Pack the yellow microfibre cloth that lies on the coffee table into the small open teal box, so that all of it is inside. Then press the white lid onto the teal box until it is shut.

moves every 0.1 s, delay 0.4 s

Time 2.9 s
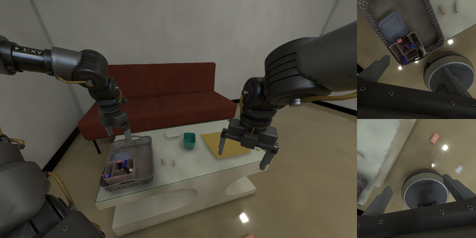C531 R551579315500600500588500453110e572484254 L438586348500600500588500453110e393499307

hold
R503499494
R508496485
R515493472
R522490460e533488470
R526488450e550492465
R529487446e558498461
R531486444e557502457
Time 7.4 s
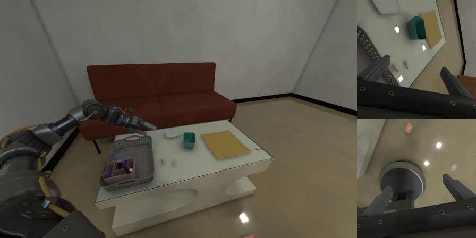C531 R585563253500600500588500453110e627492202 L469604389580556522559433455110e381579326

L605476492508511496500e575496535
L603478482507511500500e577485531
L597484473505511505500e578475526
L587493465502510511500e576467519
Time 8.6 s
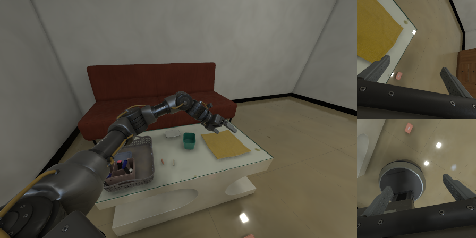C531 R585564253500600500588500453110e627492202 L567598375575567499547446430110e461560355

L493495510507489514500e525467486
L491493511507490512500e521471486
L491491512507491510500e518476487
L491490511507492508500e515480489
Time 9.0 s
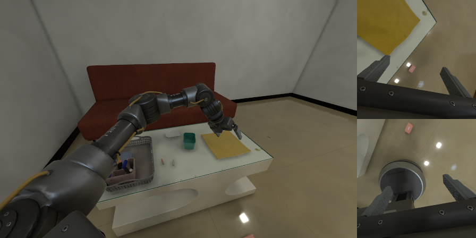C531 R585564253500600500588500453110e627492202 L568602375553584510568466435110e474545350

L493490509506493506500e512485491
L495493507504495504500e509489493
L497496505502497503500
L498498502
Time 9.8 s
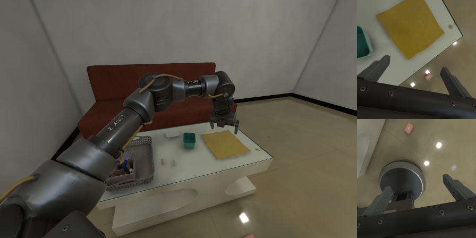C531 R585564253500600500588500453110e627492202 L563597382530590531584490447110e484532343

L503523504500499501460
L504539507500499503460
L506548509500499504460
L506555509500499504460
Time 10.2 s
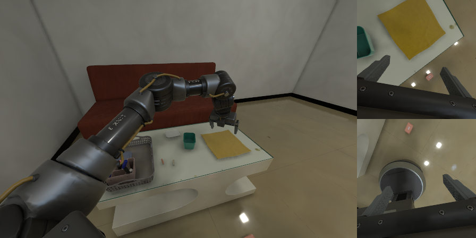C531 R585564253500600500588500453110e627492202 L563599383530590531585491447105e484533344

L506556510499499504471
L506555510499499503500e523534492
L506556510500499503500
L506554510500499503500
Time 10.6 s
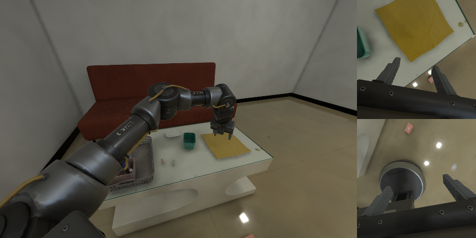C531 R585564253500600500588500453110e627492202 L565615385525592531585494448054e491544343

L506551509500499504500
L505541507500499503500
L503530504
L501521502
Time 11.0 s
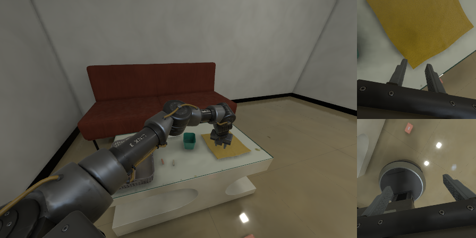C531 R585564253500600500588500453110e627492202 L567637389520593530586498450040e501558339

L501517501e509517489
L501511500e506511493
Le503505496
Le501501500
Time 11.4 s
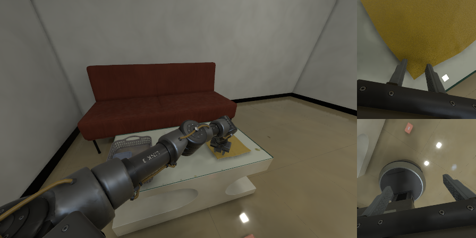C531 R585564253500600500588500453110e627492202 L568651391517594530587500450040e512571330

hold
hold
hold
L500502500
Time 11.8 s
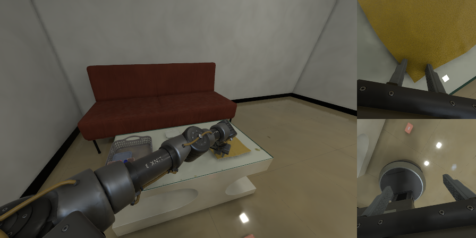C531 R585564253500600500588500453110e627492202 L569653391518594530587500450040e513574328

hold
L500503500
L500503499500500500490
L500503499500500500490
L500503499500500500490
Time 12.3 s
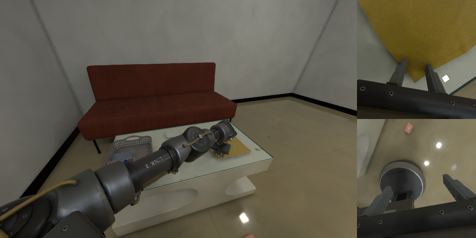C531 R585563253500600500588500453110e627492202 L569653392518594530587500450040e513574328

hold
L499503500499500500490
L499503500499500500490
L499503499499500501490
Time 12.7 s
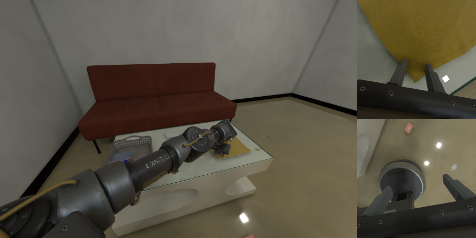C531 R585563253500600500588500453110e627492202 L569653392518593531587500450030e513574328

L500504499500500501490
L500503499500500500490
L499503500500500500495
L499504500499500500495
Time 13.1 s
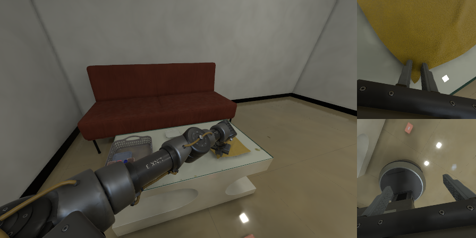C531 R585563253500600500588500453110e627492202 L569653392518594530587500450020e514575327

hold
L499503499
hold
L499503499500500500490
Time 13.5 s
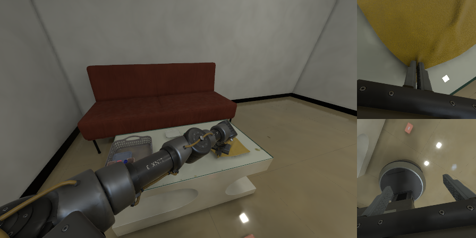C531 R585563253500600500588500453110e627492202 L569653392518594530587500450005e515575327

hold
hold
hold
L500493500
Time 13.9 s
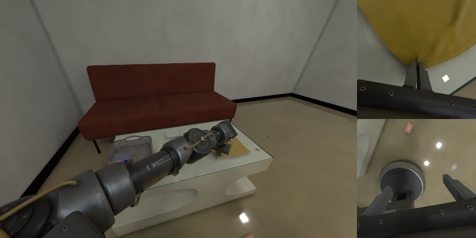C531 R585563253500600500588500453110e627492202 L569653392518594530587500450004e514575327

L500484500
L499466500500500499500
L499450499500500498500
L499433500500500497500
L499427499500501497500
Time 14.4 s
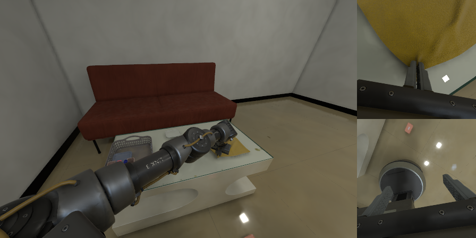C531 R585563253500600500588500453110e627492202 L569652392517594530587500450004e513572328

L498424500500500498500e486449505
L495423501500500498500
L489422503500500498500
L482424505500500497500e480453501
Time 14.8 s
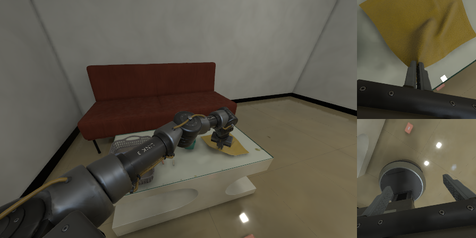C531 R585563253500600500588500453110e627492202 L569628391521593531586498450004e504555337

L472423509501499498500e473447499
L465425511501499499500e470447495
L456426513502499499500e467446494
L448429516502499500500e464450491
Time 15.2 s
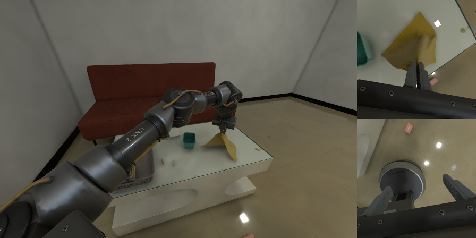C531 R585563253500600500588500453110e627492202 L565597393524592531586495450004e498536337

L442441518502499501500e463459493
L440455519502498502500
L444474518502498503500
L450488517502498503500
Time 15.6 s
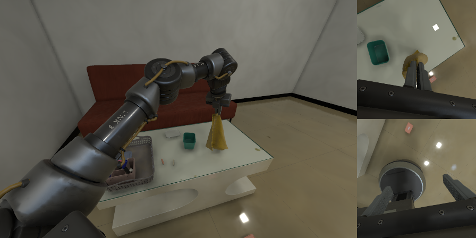C531 R585563253500600500588500453110e627492202 L548568397524591534587495451004e485515335

L460497513502499503500
L468499510501499502500
L477500507501499502500
L484500505
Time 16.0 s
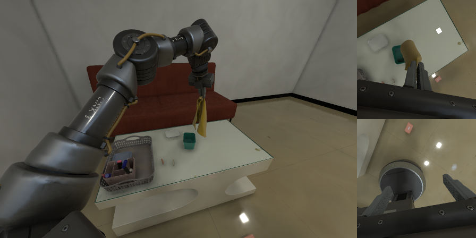C531 R585563253500600500588500453110e627492202 L528555404521591537588499452004e470506335

L492500503
hold
hold
hold
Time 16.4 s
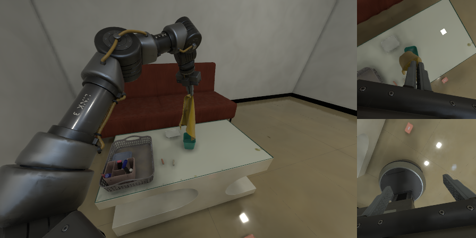C531 R585563253500600500588500453110e627492202 L517555407518591538588502453004e463506336

hold
hold
hold
hold
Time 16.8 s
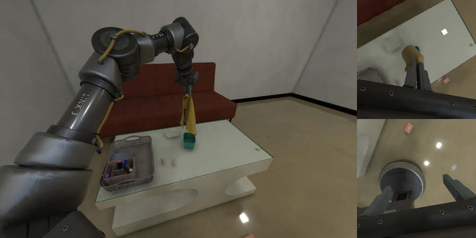C531 R585563253500600500588500453110e627492202 L515555408518591538588502453004e462506336

hold
L499500500
hold
hold
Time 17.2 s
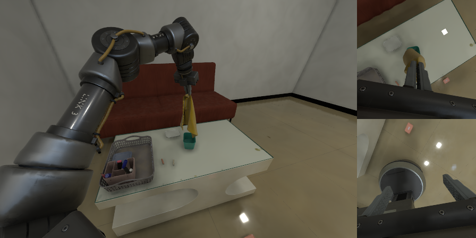C531 R585563253500600500588500453110e627492202 L515555408518591538588502453004e462506336

hold
hold
hold
hold
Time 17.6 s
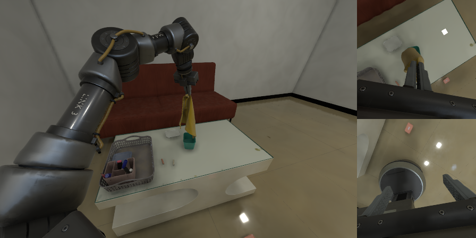C531 R585563253500600500588500453110e627492202 L515555408518591538588502453004e462506337

hold
hold
hold
hold
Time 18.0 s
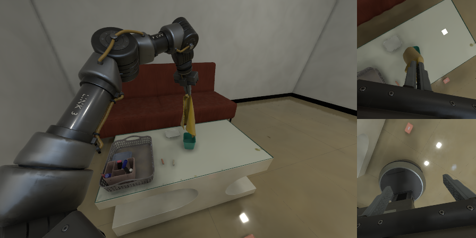C531 R585563253500600500588500453110e627492202 L515555408518591538588502453004e462506337

hold
hold
hold
hold
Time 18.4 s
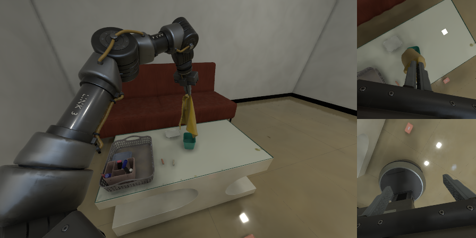C531 R585563253500600500588500453110e627492202 L515555408518591539588502453004e462506337

hold
hold
hold
hold
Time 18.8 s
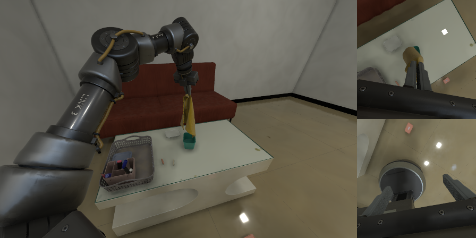C531 R585563253500600500588500453110e627492202 L515555408518591538588502453004e462506337

hold
hold
hold
hold
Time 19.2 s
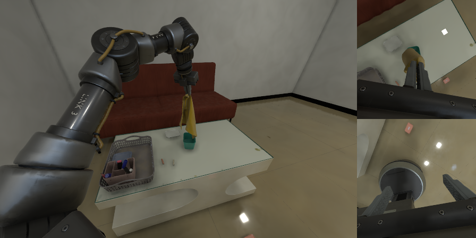C531 R585563253500600500588500453110e627492202 L515555408518591538588502453004e462506337

hold
hold
hold
hold
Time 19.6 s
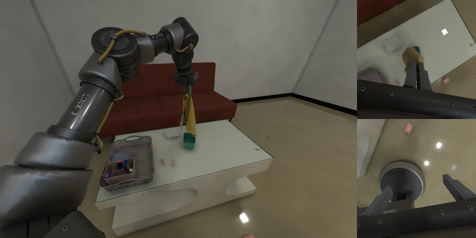C531 R585563253500600500588500453110e627492202 L515555408518591538588502453004e462506337

hold
hold
hold
hold
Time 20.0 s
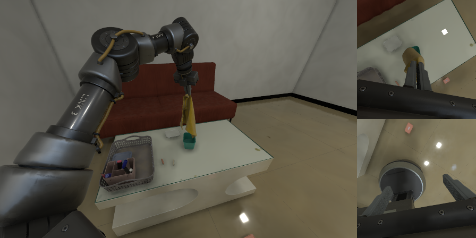C531 R585563253500600500588500453110e627492202 L515555408518591538588502453004e462506337

hold
hold
hold
hold
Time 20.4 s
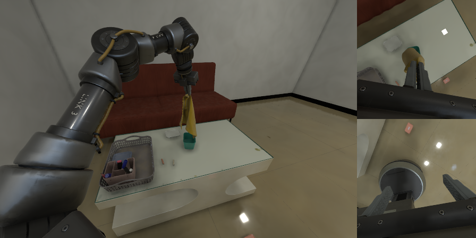C531 R585563253500600500588500453110e627492202 L515555408518591538588502453004e462506337

hold
hold
hold
hold
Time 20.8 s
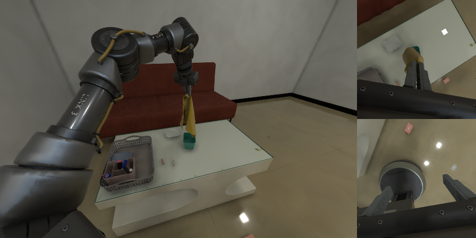C531 R585563253500600500588500453110e627492202 L515555408518591538588502453004e462506337

hold
hold
hold
hold
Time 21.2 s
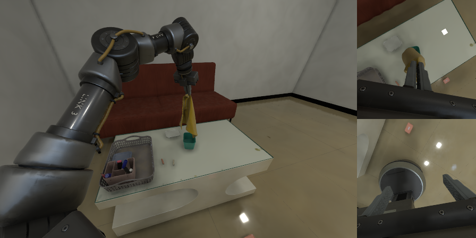C531 R585563253500600500588500453110e627492202 L515555408518591538588502453004e462506337

hold
hold
hold
hold
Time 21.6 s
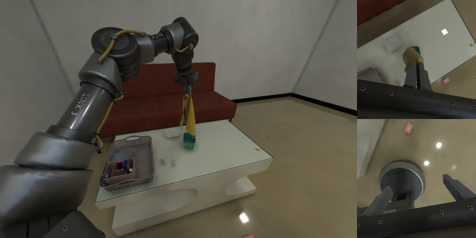C531 R585563253500600500588500453110e627492202 L515555408518591538588502453004e462506337

hold
hold
hold
hold
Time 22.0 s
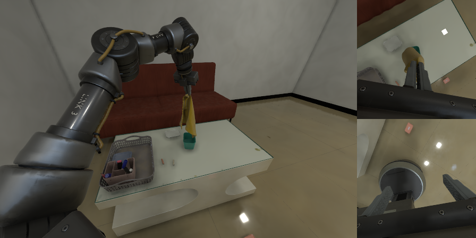C531 R585563253500600500588500453110e627492202 L515555408518591538588502453004e462506337

hold
hold
hold
hold
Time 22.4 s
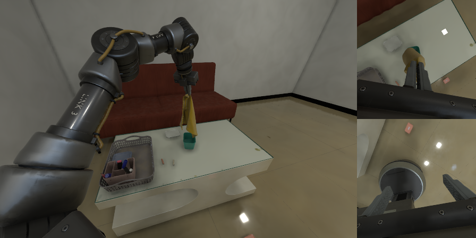C531 R585563253500600500588500453110e627492202 L515555408518591538588502453004e462506337

hold
hold
hold
hold
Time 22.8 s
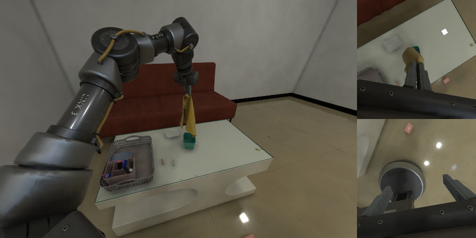C531 R585563253500600500588500453110e627492202 L515555408518591538588502453004e462506337

hold
hold
hold
hold
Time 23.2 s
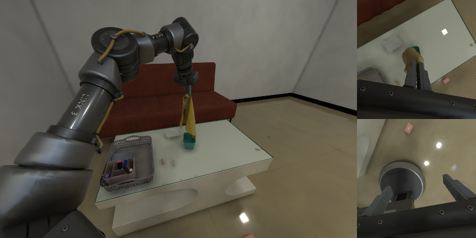C531 R585563253500600500588500453110e627492202 L515555408518591538588502453004e462506337

hold
hold
hold
hold
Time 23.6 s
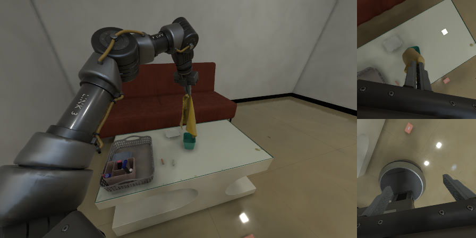C531 R585563253500600500588500453110e627492202 L515555408518591538588502453004e462506337

hold
L498500504
L496501508
L494502511
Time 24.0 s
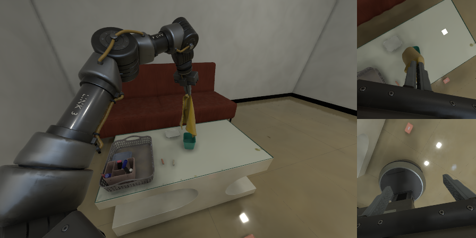C531 R585563253500600500588500453110e627492202 L515555408518591538588502453004e462506337

L494503512
L494505512
L494509511
L494510511500499501500
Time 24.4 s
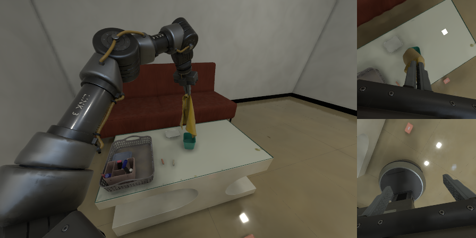C531 R585563253500600500588500453110e627492202 L514555410518591538588502453004e463507337

L494511511
L497519507499500501500
L499529503498500501500e494511508
L501537500497500501500e495512510
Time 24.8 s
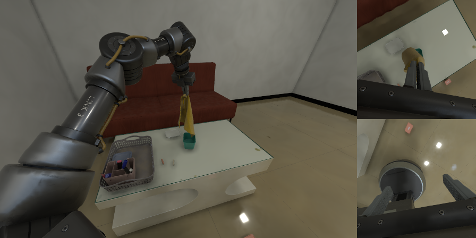C531 R585563253500600500588500453110e627492202 L512558414518591538588502453004e465510339

L504539498496500502500
L510536497496500502500
L514532496496500502500
L517527495496500502500
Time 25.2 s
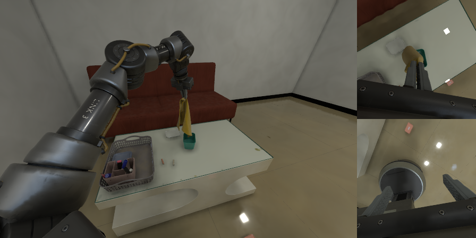C531 R585563253500600500588500453110e627492202 L510566417516592537589503454004e464514341

L517524494496500502500
L516522494497500501500
L513519495498500501500
L507514498
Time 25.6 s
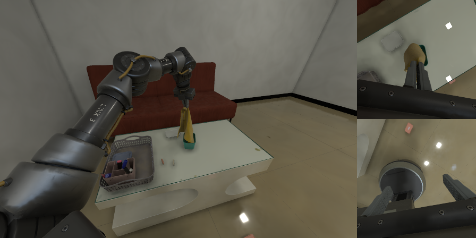C531 R585564253500600500588500453110e627492202 L515581416514594531588502453004e469521344

L503510499499500500500
L501505500499500500500
L500502500
hold
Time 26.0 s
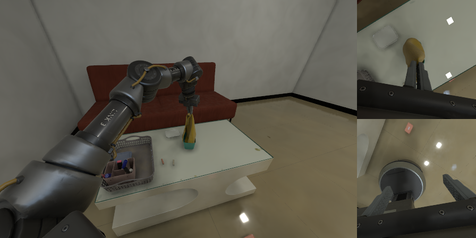C531 R585563253500600500588500453110e627492202 L521590414512595527588502453004e475526344

hold
hold
hold
hold
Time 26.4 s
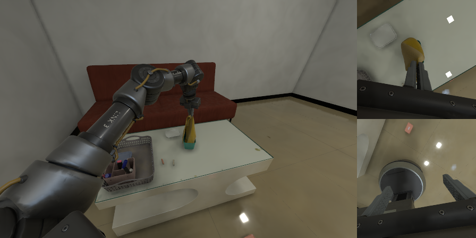C531 R585564253500600500588500453110e627492202 L521591414512596526588502453004e475527345

hold
hold
hold
hold
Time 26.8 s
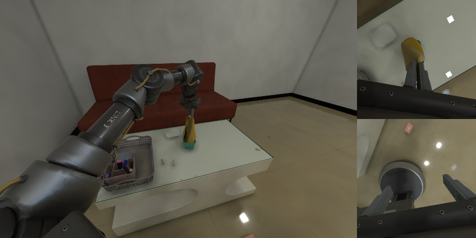C531 R585564253500600500588500453110e627492202 L521591414512596527588502453004e475527345

L513496501501499499500
L528492502503499499500
L547488502506500498500e547508482
L553487499507500498500e550509478
